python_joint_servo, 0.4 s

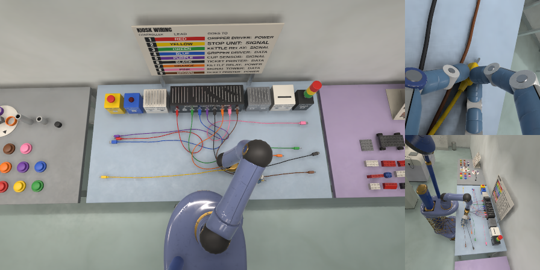R joints 30 58 18 130 88 -69 67, 286 -252 18, -29 -76 -59, -92 4 40, 5, tips 0 -12 143, 5 2 141, -11 9 144. Torso joints 590. Base. Camera 189 39 1264, 26 0 -97, -3 -100 0
arm.servo_j([0.522, 1.011, 0.314, 2.265, 1.541, -1.209, 1.177])
arm.gripper.move(0.005)
arm.move_thumb(0.000, -0.012, 0.143)
arm.move_index(0.005, 0.002, 0.141)
arm.move_middle(-0.011, 0.009, 0.144)
torso.move(0.590)
base.move(0.000, 0.000, 0.000)

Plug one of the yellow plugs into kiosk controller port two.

arm.servo_j([0.530, 0.954, 0.324, 2.291, 1.569, -1.206, 1.141])
arm.gripper.move(0.000)
arm.move_thumb(0.000, -0.009, 0.142)
arm.move_index(0.003, 0.002, 0.141)
arm.move_middle(-0.003, 0.002, 0.140)
